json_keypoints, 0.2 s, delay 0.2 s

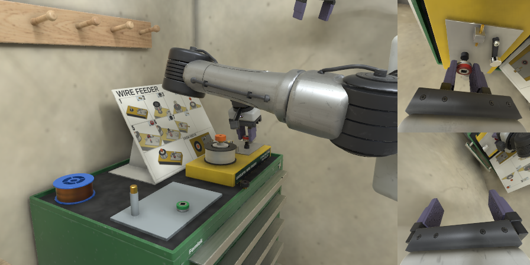R 554 -99 484, 34 -1 -94, 0 100 -1, 94. L 607 93 95, 16 -26 -95, 85 53 0, 29. Base. Camera -273 628 351, 90 -36 -23, -38 -93 -1
{"right": {"points": [512.6, -98.2, 596.8, 553.7, -155.9, 484.4, 553.4, -41.9, 483.6]}, "left": {"points": [587.0, 124.2, 209.5, 627.4, 105.8, 95.4, 586.1, 79.7, 95.4]}, "base": [0.0, 0.0, 0.000]}

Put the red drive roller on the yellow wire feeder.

{"right": {"points": [512.7, -98.3, 596.7, 553.8, -156.0, 484.3, 553.5, -42.0, 483.4]}, "left": {"points": [587.2, 123.8, 191.0, 623.6, 103.3, 76.8, 589.8, 82.0, 76.8]}, "base": [0.1, 0.0, 0.000]}
